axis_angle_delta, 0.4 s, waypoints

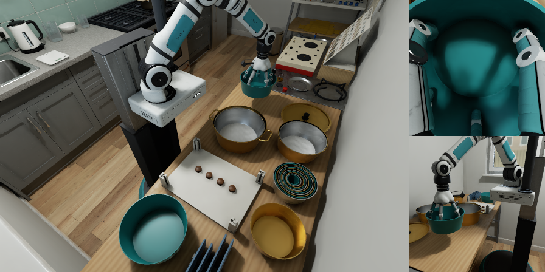R 304 515 166, 0 -1 -100, 16 99 -1, 148, tips 0 -87 144, 79 -27 150, 48 64 151, -47 63 152, -78 -27 151. Base. Camera 706 -472 835, -43 52 -74, 79 61 -3

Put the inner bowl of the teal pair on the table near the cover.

position: -0.4 1.1 -8.4; rotation: 0.98 0.08 0.19 0.5; gripper: 15.8; thumb: 0.0 -3.3 -1.8; index: 4.3 -1.3 -3.1; middle: 2.6 4.1 -3.3; ring: -2.7 4.0 -3.3; little: -4.4 -1.3 -3.2
base: 0.0 0.0 0.0
